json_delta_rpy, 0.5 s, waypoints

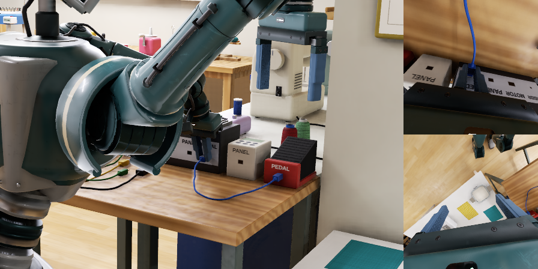R 323 -262 333, 0 0 -100, 0 100 0, 110. L 577 302 53, 31 14 -94, -42 91 0, 15. Base. Camera -414 -1045 501, 57 79 -23, 81 -58 3

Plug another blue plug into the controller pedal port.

{"right": {"position": {"x": 0.3, "y": 0.8, "z": 0.2}}, "left": {"position": {"x": 10.7, "y": 4.6, "z": 0.0}, "rotation": {"roll": 0.0, "pitch": 0.3, "yaw": 0.2}, "grip": 0.00}, "base": {"forward": 0.1, "left": -0.3, "turn_left": 0.0}}
